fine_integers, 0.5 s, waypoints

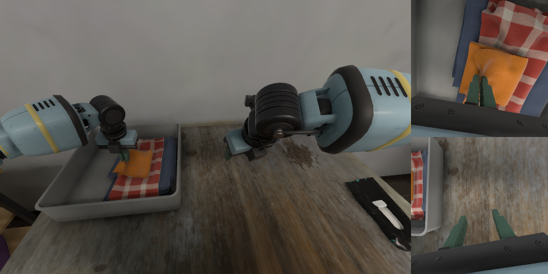R 530 -92 941, 41 13 -90, 30 -95 0, 50. L 612 297 833, 6 11 -99, 11 -99 -10, 4. Base. Head 0 40. Camera 216 0 1267, 76 0 -64, 0 -100 0
52954,-9167,94100,-29657,-4603,-6637,4986,61176,29653,83262,-30282,-1579,-1014,407,0,0,0,4,7005

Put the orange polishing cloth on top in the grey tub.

52934,-9158,94094,-29664,-4601,-6607,4986,61192,30234,83383,-30294,-1576,-1010,1909,5,-21,-1,23,7012
